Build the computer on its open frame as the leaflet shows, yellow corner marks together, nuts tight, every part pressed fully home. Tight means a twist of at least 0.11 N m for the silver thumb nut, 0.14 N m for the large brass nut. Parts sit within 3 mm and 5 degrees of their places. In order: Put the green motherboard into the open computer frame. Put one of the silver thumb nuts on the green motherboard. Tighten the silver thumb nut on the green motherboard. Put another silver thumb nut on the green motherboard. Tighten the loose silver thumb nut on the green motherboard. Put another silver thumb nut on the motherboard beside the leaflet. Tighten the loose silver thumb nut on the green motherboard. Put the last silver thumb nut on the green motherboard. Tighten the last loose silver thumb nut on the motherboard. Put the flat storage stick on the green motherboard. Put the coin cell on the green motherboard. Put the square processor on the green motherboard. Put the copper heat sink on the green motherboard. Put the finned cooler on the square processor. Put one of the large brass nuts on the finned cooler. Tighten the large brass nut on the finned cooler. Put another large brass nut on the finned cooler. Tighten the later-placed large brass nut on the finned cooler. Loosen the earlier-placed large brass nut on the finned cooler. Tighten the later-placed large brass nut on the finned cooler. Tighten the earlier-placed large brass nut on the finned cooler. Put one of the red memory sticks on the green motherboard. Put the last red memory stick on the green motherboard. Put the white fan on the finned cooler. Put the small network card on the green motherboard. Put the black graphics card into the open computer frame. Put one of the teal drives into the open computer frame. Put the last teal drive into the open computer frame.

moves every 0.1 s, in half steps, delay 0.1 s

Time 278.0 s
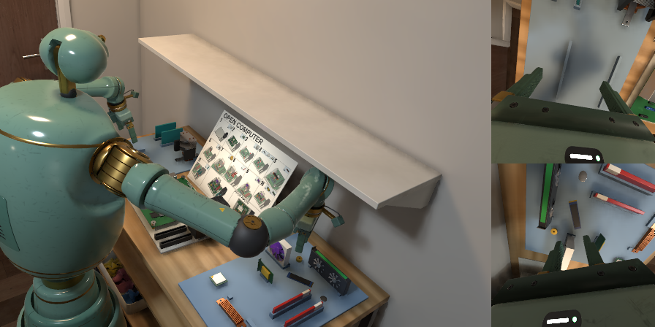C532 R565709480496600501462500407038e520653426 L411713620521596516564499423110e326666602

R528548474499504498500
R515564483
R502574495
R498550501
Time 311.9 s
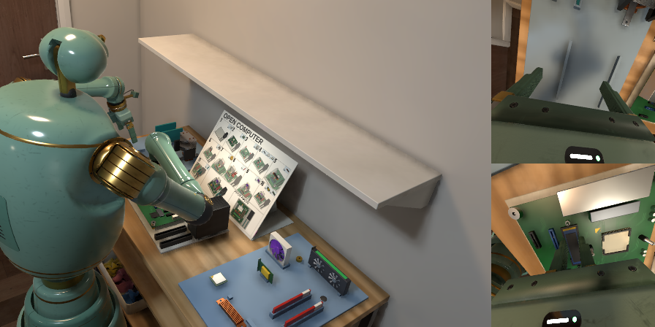C532 R451732556502600498582500558021e488694496 L411713620521596516564499423110e326666602

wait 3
R502506499
R502504499
hold
hold
R502504499499500498515
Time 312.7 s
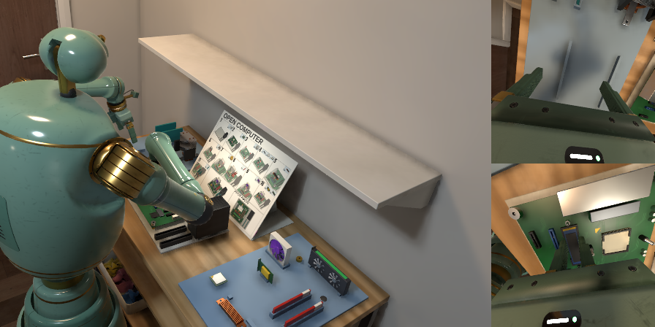C532 R451732556502600498582500558021e488694496 L411713620521596516564499423110e326666602

R502504499499500498506
hold
R503502501500500500500
hold
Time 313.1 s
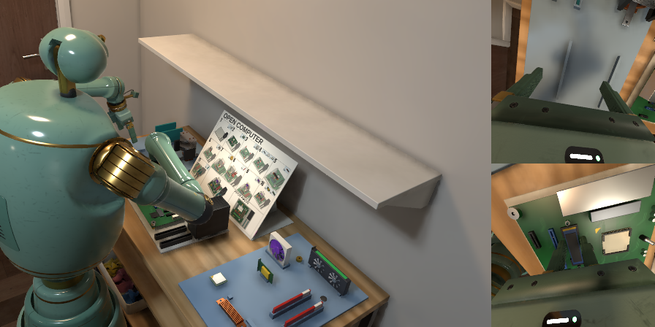C532 R451732556502600497582500558028e488694496 L411713620521596516564499423110e326666602

hold
R500500500
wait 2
R500494500
R500488500
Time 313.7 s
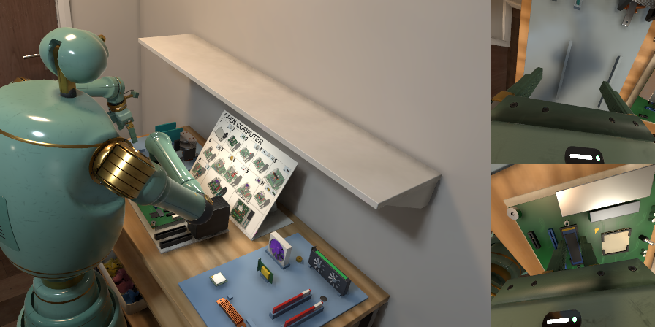C532 R451732556502600497582500557027e488694496 L411713620521596516564499423110e326666602

R499474498e507488508
R499462498
R500458500
R501462502
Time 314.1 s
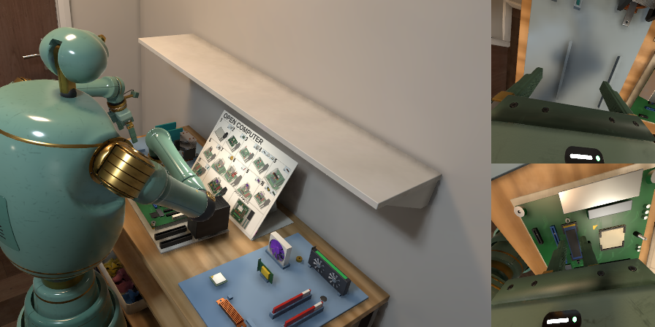C532 R451727556502600498582500558027e490691498 L411713620521596516564499423110e326666602

R500476500
hold
hold
hold
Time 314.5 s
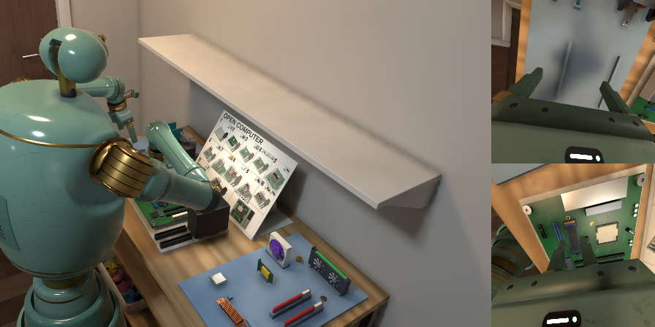C532 R451722556502600497582500558027e493687501 L411713620521597516564499423110e326666602

hold
R505490496500504500504
R510480492500506500503
R516466487500510500500
R519456484498512501500e534462499
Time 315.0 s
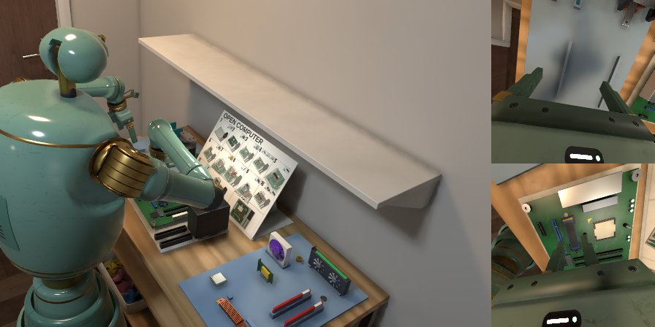C532 R452719555502600497584500555030e495685501 L411713620521596516564499423110e326666602

R524450484498514501500
R527452481500516500500
R546466469500518500500
R567484456498520501505e548486442
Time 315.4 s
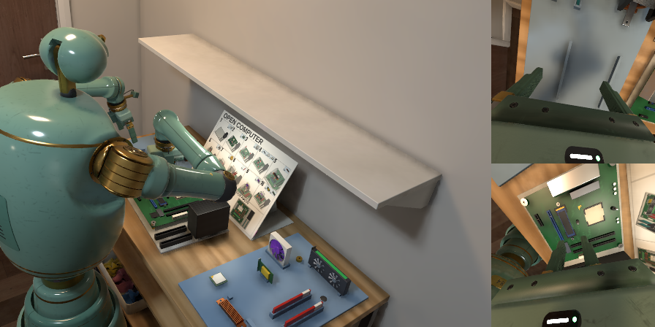C532 R458709551502600497589500545030e503675500 L411713621521596516564499423110e326666602

R575496451498522501500
R576498448500524500500
R575496451500524500500e538492422
R576494453498522501505
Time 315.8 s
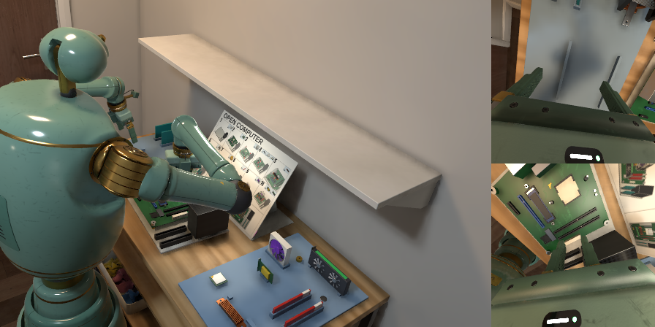C532 R475707540501600497596500529030e514672485 L411713620521596516564499423110e326666602

R578492452497522499505
R577492450499522498497e523488422
R576494448500522500500
R576496448500524500500
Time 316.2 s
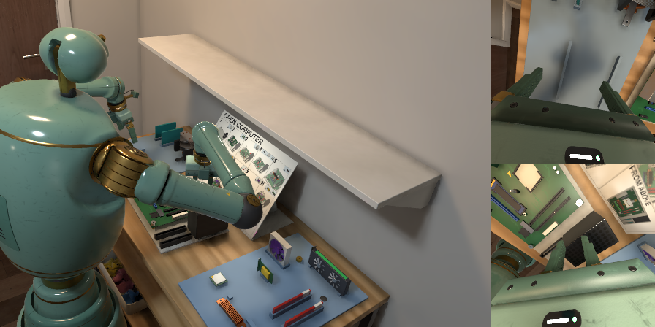C532 R492706529500600497599500512032e520670468 L411713620521596516564499423110e326666602

R579498445499524498500e508488422
R578500441497524499500
R579502438498526501500
R579504438500526500500
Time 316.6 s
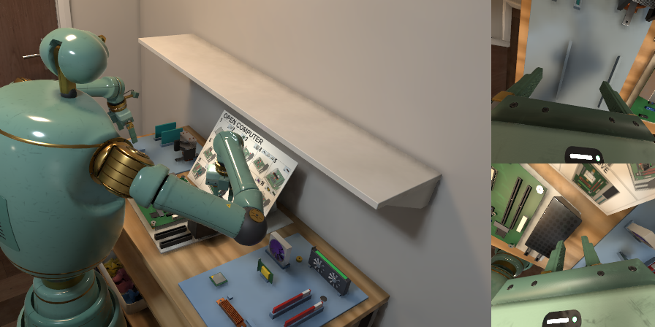C532 R509706517499600496600501493032e522667450 L411713620521597516564499423110e326666602

R579504438499524498500
R577502439499524498500e487482436
R579502438500526500500
R579504438500526500500
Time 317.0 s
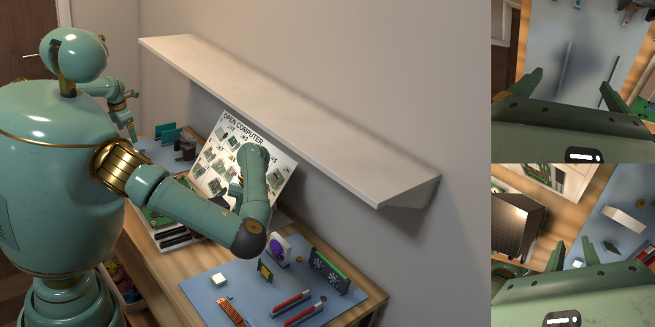C532 R527707503498600497597501474032e520663434 L411713621521596516564499423110e326666602

R578504437499526498500
R578502437499524498500
R578502437500524500500
R580504436500526500500
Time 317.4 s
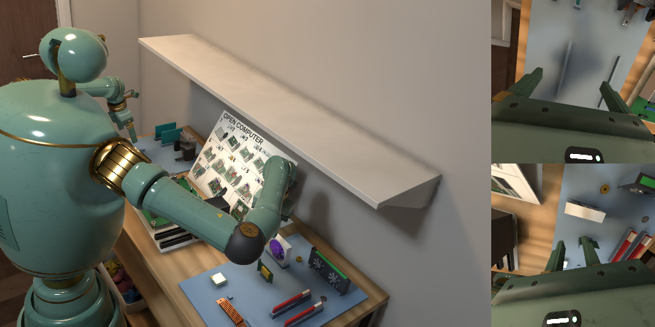C532 R544707489498600497590501456032e518657423 L411713620521596516564499423110e326666602

R581502438499526498500
R579500438499524498500
R579500438499526498500
R581500438499526498500
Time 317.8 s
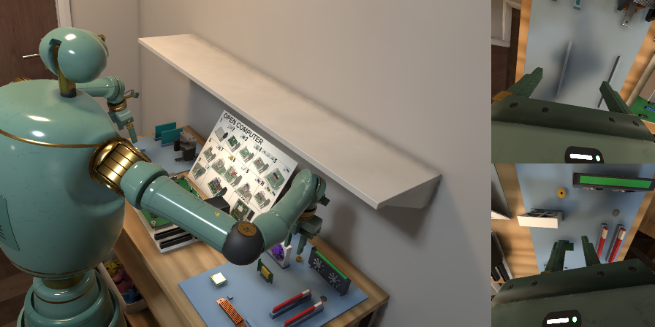C532 R562708476497600497580501440032e517653420 L411713620521596516564499423110e326666602

R580502440499524498500
R574506443499524498500
R557524458499522498500
R540542476499518498500
